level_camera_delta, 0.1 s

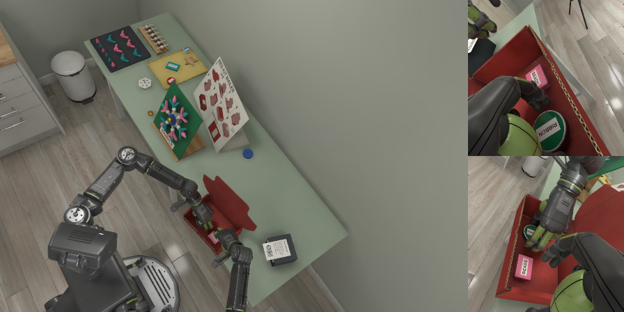R 93 1462 344, 0 100 0, -46 0 89, 65, tips 15 7 124, 24 86 126, 6 86 125, -10 40 66, -21 39 60. L -2 1572 474, 0 100 0, -70 0 72, 64, tips 15 -7 124, 24 -86 125, 6 -87 125, -10 -40 66, -21 -39 59. Base. Camera 2444, 9 88 47, 100 -10 0

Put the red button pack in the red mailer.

R500500500500500500501t500500500i500500500m500500500r500500500l500500500 L501487500500500500501t500500500i500500500m500500500r500500500l500500500 B500500500
